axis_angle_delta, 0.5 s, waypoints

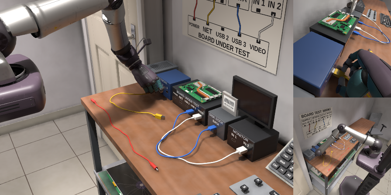R 615 176 24, 38 1 -93, 7 -100 1, 4, tips 16 33 107, 19 59 107, 7 46 63, -10 43 55, -22 42 51. Base. Camera 45 -872 637, 39 79 -47, 88 -47 -5

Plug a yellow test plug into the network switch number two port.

position: 0.8 0.0 0.1; rotation: 0.08 -0.07 -0.99 0.8; gripper: 0.0; thumb: 0.4 1.9 -1.2; index: 0.4 -2.0 -1.4; middle: 0.0 0.0 0.0; ring: 0.0 0.0 0.0; little: 0.0 0.0 0.0
